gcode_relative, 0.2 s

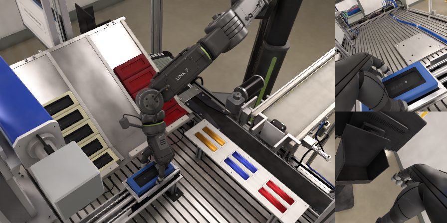R 568 22 254, 0 0 -100, 100 0 0, 81, tips 13 -10 103, 18 89 104, 3 90 105, -11 90 102, -24 88 86. L 374 809 178, 25 26 -93, 71 -70 0, 33, tips 13 -9 105, 15 -71 105, 5 -37 52, -8 -36 47, -18 -35 43. Camera 329 1257 965, 1 -65 -76, -100 -6 4

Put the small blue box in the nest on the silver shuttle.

T2 G91 G1 X0.7 Y-0.1 Z-0.8 A0.0 B0.0 C0.0 S30.4
T2 M100 (thumb) -2.3 12.4 2.1
T2 M100 (index) -0.9 -16.2 2.0
